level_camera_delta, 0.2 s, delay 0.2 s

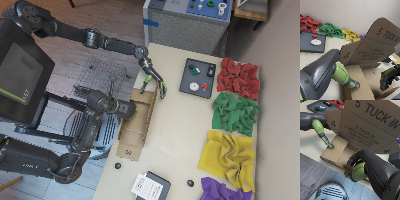R -123 726 253, -17 94 30, 94 25 -23, 24, tips 15 27 124, 21 66 125, 4 67 126, -13 66 122, -27 69 109. L 1 737 325, -22 51 -83, -97 -1 25, 94, tips 15 7 123, 21 -100 126, 4 -103 125, -13 -103 122, -28 -102 104. Base. Camera 1615, -1 93 37, 100 1 0

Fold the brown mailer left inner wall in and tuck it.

R509503575498507458499t500500500i500500500m500500500r500500500l500500500 L501503501500500499496t492496500i500499500m500501500r500500500l500501500 B500500500
